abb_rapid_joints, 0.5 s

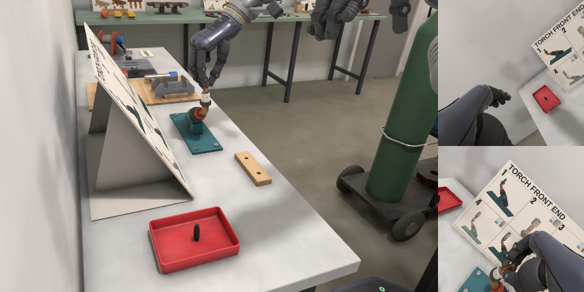R joints 65 98 -103 87 87 -36 17, 585 -331 173, 9 1 -100, 98 18 9, 1, tips 15 40 124, 24 55 125, 6 55 125, -10 42 58, -22 41 53. L joints -44 74 23 89 -45 -115 -6, 520 31 359, 0 0 -100, -100 0 0, 96, tips 15 12 123, 21 -106 124, 4 -106 125, -13 -107 122, -28 -104 102. Torso joints 655. Base. Camera 812 355 421, -31 -81 -50, -94 33 5
T_ROB_R: MoveAbsJ [64.8,97.7,-103.2,87.0,86.7,-36.3,16.9], vmax, fine, tool0;
T_ROB_R: g_MoveTo 0.6;
T_ROB_R: Set_thumb [14.7,39.6,123.9];
T_ROB_R: Set_index [24.3,55.0,125.1];
T_ROB_R: Set_middle [6.0,55.3,125.2];
T_ROB_R: Set_ring [-10.4,42.2,58.2];
T_ROB_R: Set_little [-21.6,41.2,53.1];
T_ROB_L: MoveAbsJ [-44.0,74.4,22.6,88.9,-44.9,-115.4,-5.9], vmax, fine, tool0;
T_ROB_L: g_MoveTo 96.0;
T_ROB_L: Set_thumb [15.0,12.0,123.1];
T_ROB_L: Set_index [21.1,-105.7,124.2];
T_ROB_L: Set_middle [4.0,-106.2,125.3];
T_ROB_L: Set_ring [-12.5,-106.9,121.5];
T_ROB_L: Set_little [-28.1,-104.4,102.2];
Set_torso [655.5];
Set_base [0.0,0.0,0.0];

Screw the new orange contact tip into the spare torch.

T_ROB_R: MoveAbsJ [60.3,100.3,-105.0,92.0,63.6,-46.7,58.7], vmax, fine, tool0;
T_ROB_R: g_MoveTo 0.0;
T_ROB_R: Set_thumb [16.0,45.0,122.6];
T_ROB_R: Set_index [23.2,52.9,124.7];
T_ROB_R: Set_middle [6.5,52.2,123.6];
T_ROB_R: Set_ring [-10.1,42.0,58.4];
T_ROB_R: Set_little [-21.2,41.2,53.1];
T_ROB_L: MoveAbsJ [-44.0,74.5,22.6,88.9,-44.9,-115.5,-5.8], vmax, fine, tool0;
